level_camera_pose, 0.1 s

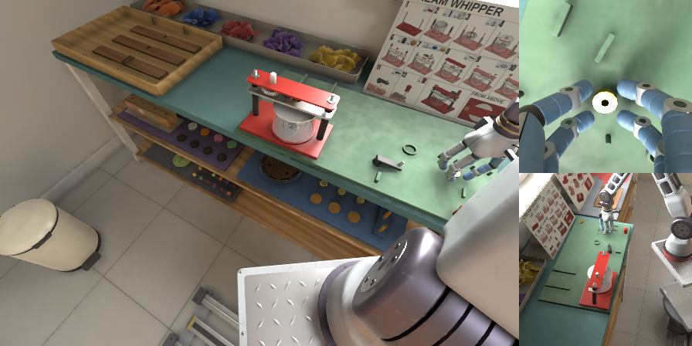R 506 496 337, 0 100 0, -100 0 -8, 24, tips 18 -20 147, 18 20 147, -18 20 147, -18 -20 147. Head -5 56. Camera 534, 0 83 55, 100 0 0
R626624334500600500400500492024t500500500i500500500m500500500r500500500 E500500

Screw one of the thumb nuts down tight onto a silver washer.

R626626334500600500400500492024m500501500
